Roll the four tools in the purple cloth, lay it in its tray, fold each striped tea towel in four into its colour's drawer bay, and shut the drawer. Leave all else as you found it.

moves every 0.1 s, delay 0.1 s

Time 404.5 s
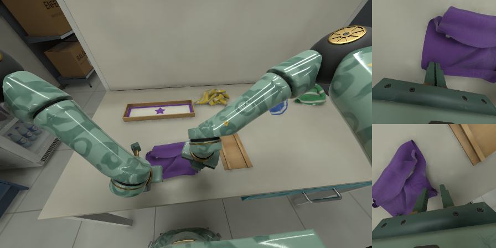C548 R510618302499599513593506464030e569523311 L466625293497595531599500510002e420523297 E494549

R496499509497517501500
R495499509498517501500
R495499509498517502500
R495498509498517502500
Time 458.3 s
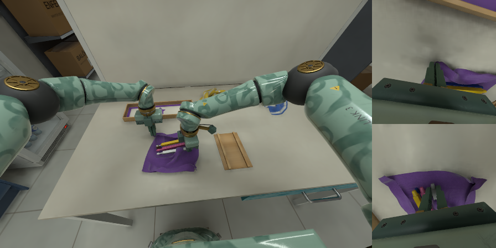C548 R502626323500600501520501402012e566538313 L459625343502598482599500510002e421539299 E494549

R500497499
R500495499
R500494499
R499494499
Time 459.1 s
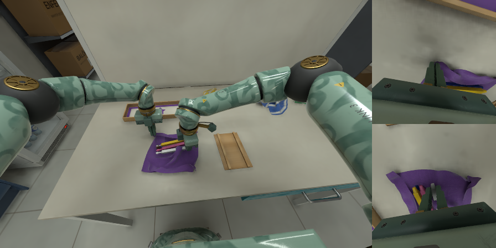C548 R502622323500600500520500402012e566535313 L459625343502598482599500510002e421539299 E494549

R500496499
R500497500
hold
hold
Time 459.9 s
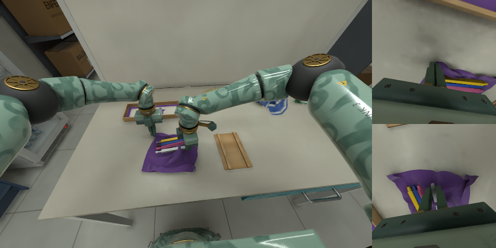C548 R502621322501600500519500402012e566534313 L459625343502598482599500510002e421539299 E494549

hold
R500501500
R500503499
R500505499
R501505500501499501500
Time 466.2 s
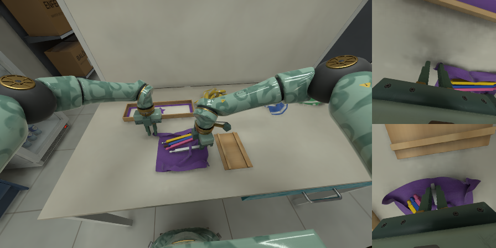C548 R516625325500600500520500402012e578535311 L458625343502598483599499510020e420538299 E494549

L496485497504500501500
L497483497504500501500
L497485497504500500500
L498489496504500500500
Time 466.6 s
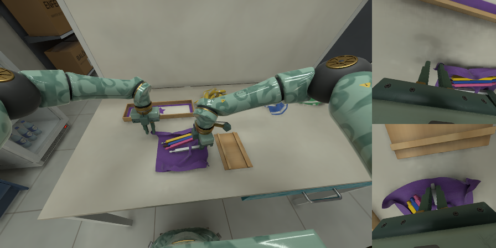C548 R516625325500600500520501402012e578535311 L457619342502599488600500509020e416533297 E494549

L500493494503500500500
L503498491503500501497
L505500487
L508501483502500500497
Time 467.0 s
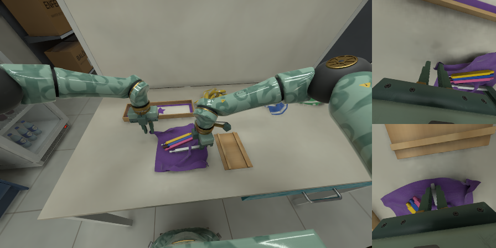C548 R516625325500600500520500402012e578535311 L457616340501600493600499509017e412529296 E494549

L510501479502500500500
L512501477502500500496
L513501475502500500500
L513502474502500500500
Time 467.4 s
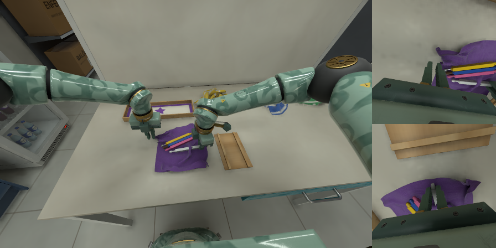C548 R516625325500600500520500402012e578535311 L462617330501600497600499509010e410527295 E494549

L513502474502500500500e503493500
L513502475501500500497
L512501478501500500500
L511501482
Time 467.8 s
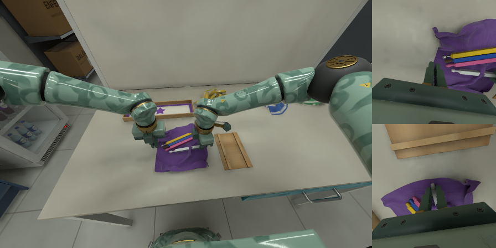C548 R516625325500600500520500402012e578535311 L467618321501600499600499509004e411525295 E494549

L508502486
L506503490500500500500
L503504494
L502506497
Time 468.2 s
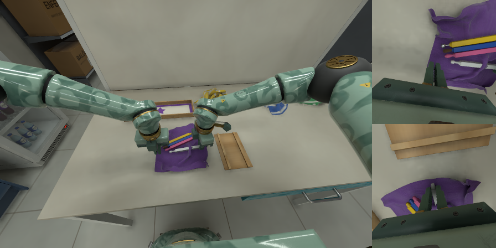C548 R516625325500600500520500402012e578535311 L470619315501600500600499510004e412525295 E494549

L502509498
L502511498
L501511498
L500510498
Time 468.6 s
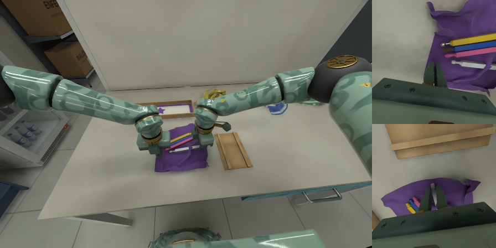C548 R516625325500600500520500402012e578534311 L471623314500600500600500509004e414528296 E494549

L500508499
L500505500
L500502500
hold
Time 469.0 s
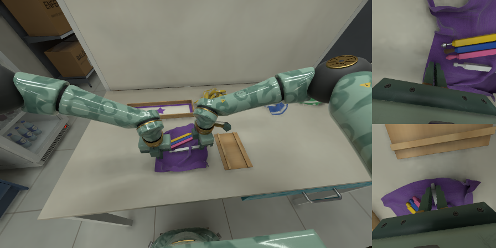C548 R516625325500600500520500402012e578534311 L471627314500600500600500510004e414530297 E494549

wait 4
L501499499
hold
hold
hold
L500500500
L500502500
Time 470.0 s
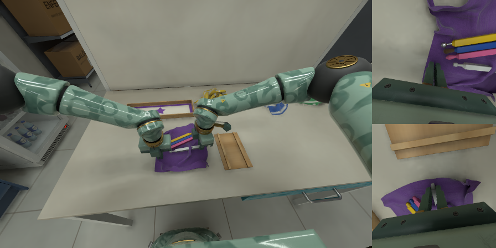C548 R516625325500600500520500402012e578535311 L471627314501600500600499510004e414530297 E494549

L500503499
L500504499
hold
hold
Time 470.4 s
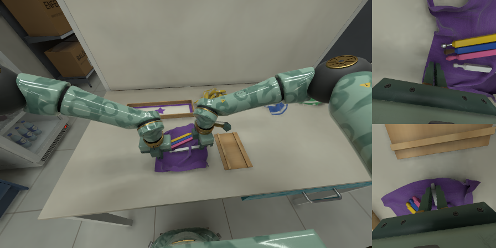C548 R516625326500600500520501402012e578535311 L471627314500600500600500510004e415530297 E494549

hold
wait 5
R501499500 L500503499
R502498500
R502498499500501500500
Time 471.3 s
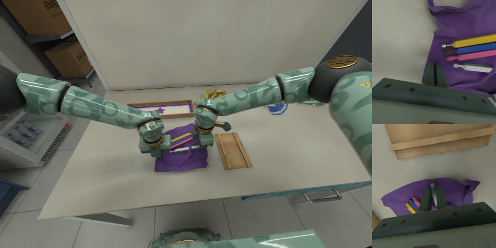C548 R516625325500600500520501402012e578535311 L471627314500600500600500510004e415530297 E494549

R502498499
R503497499
R503497499
R504498500
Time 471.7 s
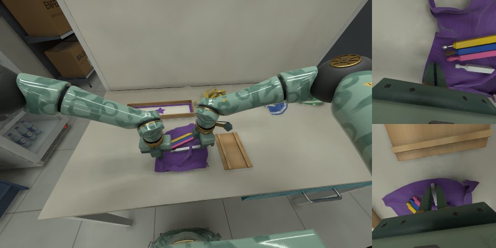C548 R517624325500600501519501402012e579534311 L471627314500600500600500509004e415530297 E494549

R504498500
R505498500
R506498501
R506499501
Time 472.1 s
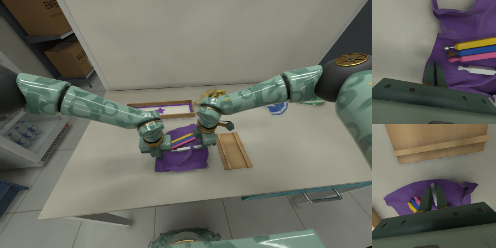C548 R519624325500600500519501402012e580533310 L471627314500600500600500509004e415530297 E494549

R506499501
R506499501
R506499501 L499504499
R506499501
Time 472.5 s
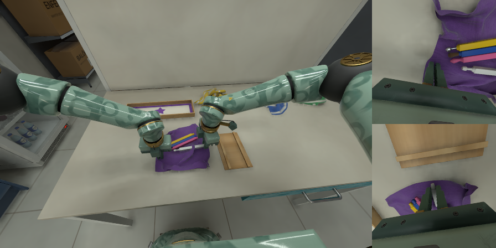C548 R521623326499600500519501402012e583533309 L471627314501600500600499509004e415530297 E494549

R507499502
R507499502 L499503499
R507499502
R506498501
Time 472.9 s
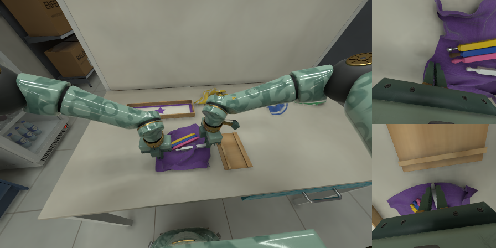C548 R524623326499600500519501402012e585533309 L472627314501600500600499509004e415530297 E494549

R506498501 L499504499
R507499501
R507499501
R507499502
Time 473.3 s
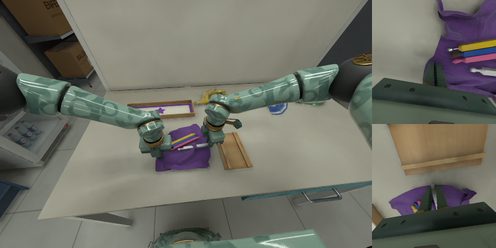C548 R526623327499600500519501402012e586532308 L472627314501600500600499509004e415530297 E494549

R507499502
R507499502
R507499501
R507499501
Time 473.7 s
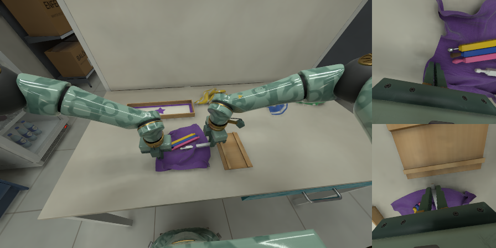C548 R528622327499600500519501402012e588532307 L472627314501600500600499509004e415530297 E494549

R506499501
R504499501
R503499500
R502499500
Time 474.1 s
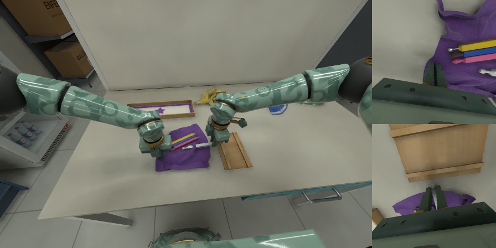C548 R531622328500600500519501402012e590531307 L472627314501600500600499509004e415530297 E494549

hold
hold
hold
hold
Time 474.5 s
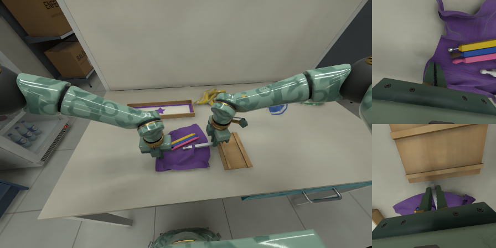C548 R531622328500600500519501402012e590531307 L471627314501600500600499509004e415530297 E494549

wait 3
R501500500
R503500500
R504500501
R505499501
R506499501
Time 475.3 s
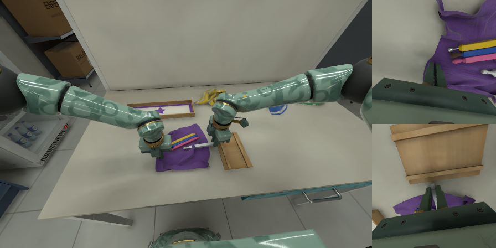C548 R532622328500600500519501402012e591531306 L472627314501600500600499509004e415530297 E494549

R506500501
R506500502
R506500502
R507499501
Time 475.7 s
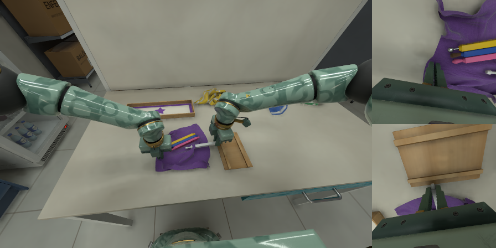C548 R534622328500600500519501402012e593531305 L472627314501600500600499509004e415530297 E494549

R507500501
R506500501
R506500501
R507499500
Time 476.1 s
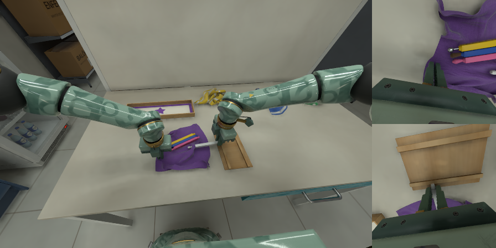C548 R537622329499600501519501402012e595531305 L472627314501600500600499509004e415530297 E494549

R507499500
R507500501
R506500502
R505499502
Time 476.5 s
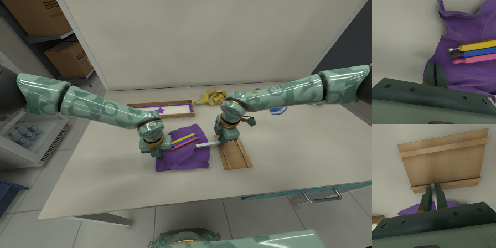C548 R539622329500600501519501402012e597531303 L472627314501600500600499509004e415530297 E494549

R505499501
R506499501
R506499501
R506499501
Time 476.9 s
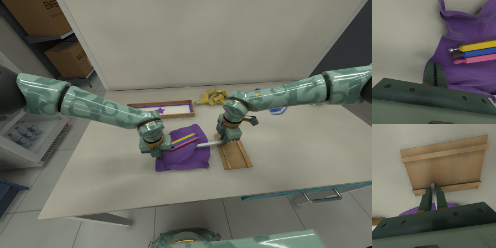C548 R542622330500600501519501402012e598531303 L471627314501600500600499509004e415530297 E494549

R505499501
R505499501
R506499502
R506499502
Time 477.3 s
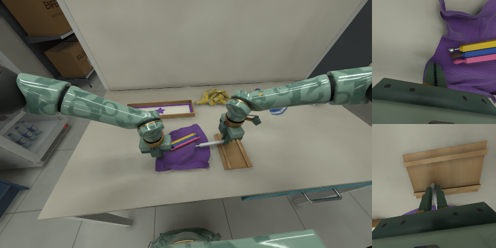C548 R544622330500600501519501402012e600531302 L472627314501600500600499509004e415530297 E494549

R506500501
R505500500
R505499501
R505499501
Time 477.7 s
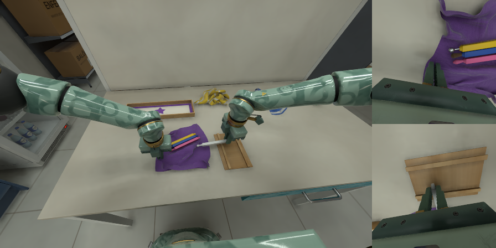C548 R547622331500600501519501402012e602530300 L471627314501600500600499509004e415530297 E494549

R505500501
R504500500
R503500500
R502500500
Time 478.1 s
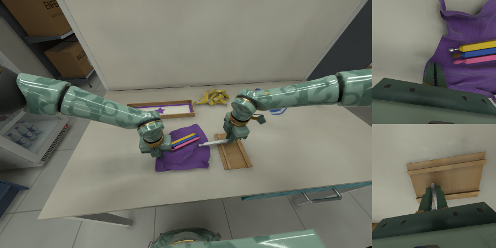C548 R549622331500600500519501402012e603530300 L471627314501600500600499509004e415530297 E494549

hold
hold
hold
R503500497 L498501499
R507500494 L498498499
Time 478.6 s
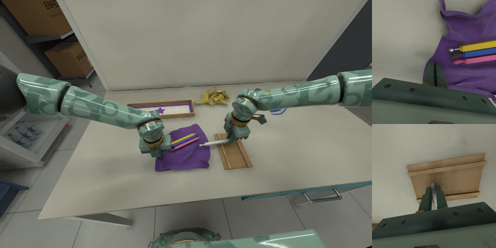C548 R549622331500600500519501402012e603530299 L471627314501600500600499509004e415530297 E494549

R511500490499501501500e514506490 L498493499500499500500
R512499488e515506489 L499489499
R514500486500502500500 L499488499
R514500486 L498488500500500500504
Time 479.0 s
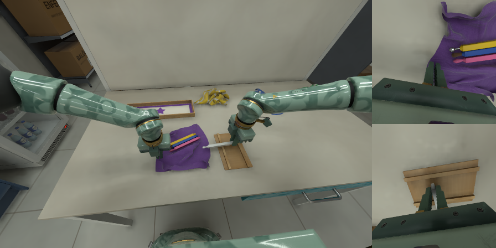C548 R553622328499600500518500402012e608532296 L471625314501600500599499510004e414529296 E494549

R515499486500502500500e517504485 L497487502
R516499487e517508484 L495487502500500500505
R516500487499502500500e516508484 L490486505
R515499487500502500500e513504485 L486485509500500500507
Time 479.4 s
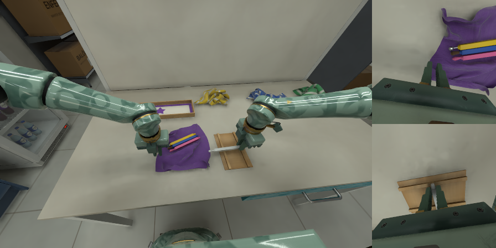C548 R560622322499600500516500401012e616533289 L469619314501600500599499510011e412525295 E494549

R513500488500502500500e512503486 L482485511
R511500491e511504487 L480485513500500500508
R509500493500501500500 L479485513
R507500495500501500500 L479484513500500501507
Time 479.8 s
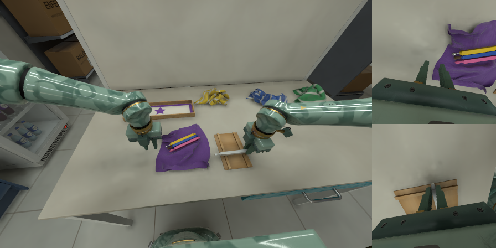C548 R566622317499600500513500401012e622536282 L461612320501600500599499510026e405520291 E494549

R505500497500502500500 L479486512
R504501498 L481487512500500500505
R502503498 L483489511
R502503498500501500500 L485490510
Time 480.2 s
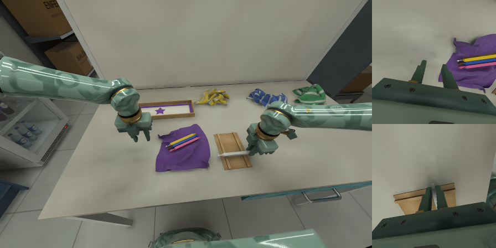C548 R568622316499600500511500401012e623536281 L454607324501600500599499510038e401518288 E494549

R502502499 L490493507
R501502499 L494496504
L497498502
R500501499 L499499501500500500505
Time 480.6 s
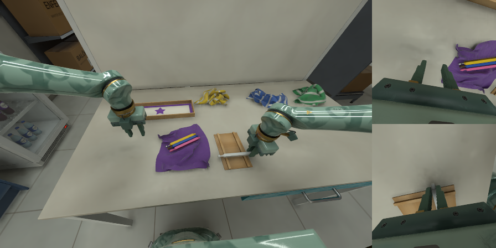C548 R568624316498600500510500401012e623537280 L449604328501600500599499510038e399517286 E494549

hold
L500499500500500500497
hold
hold
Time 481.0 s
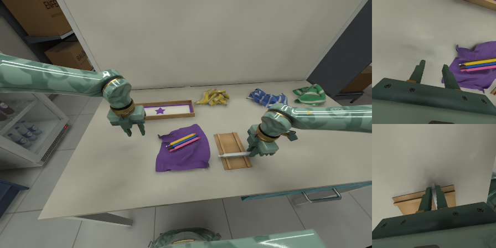C548 R568624316498600500510500401012e624537280 L449604328501600500599499510042e399517286 E494549

L500500499
hold
hold
R500501499500500499514
R500502499500500499516
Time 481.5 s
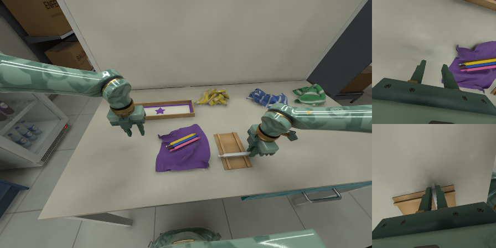C548 R569624316498600500510500401012e624537280 L449604328501600500599499510040e399517286 E494549

hold
R500500500500500500505
R500496500
R499492500500499500503
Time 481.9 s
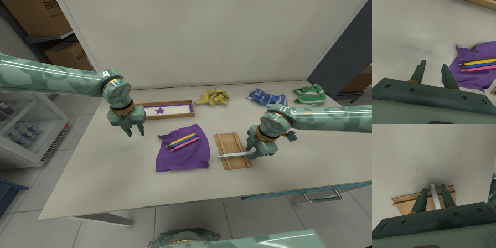C548 R569624316499600500510500401033e623537280 L449604328501600500599499510040e399517286 E494549

R498486500
R497482500500499499504
R496483501500498499500
R494486502500498499503
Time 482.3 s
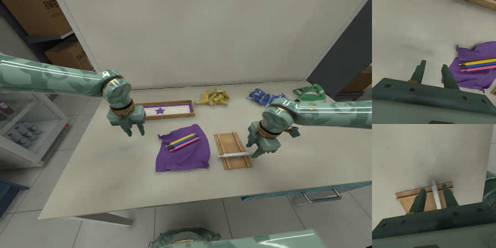C548 R568618316500600500512500401040e624535280 L449604328501600500599499510040e399517286 E494549

R491491502500498500500
R487494503500497500504
R479495505500496500500
R471496507500495500504
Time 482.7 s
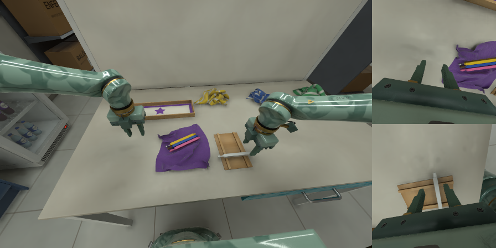C548 R563615317500600500516500401047e621533282 L449604328501600500599499510040e399517286 E494549

R464496509500494500500
R458497510500494500504
R454497512500493500500e461496532
R452498512500493500503e459496530
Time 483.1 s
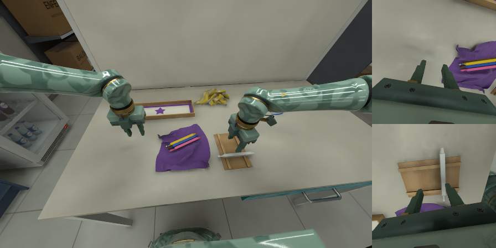C548 R547613321501600500524500403055e611532294 L449604328501600500599499510040e399517286 E494549

R451498513500493501500
R451498513500493501503
R452498512501493501500
R454498510501493501503
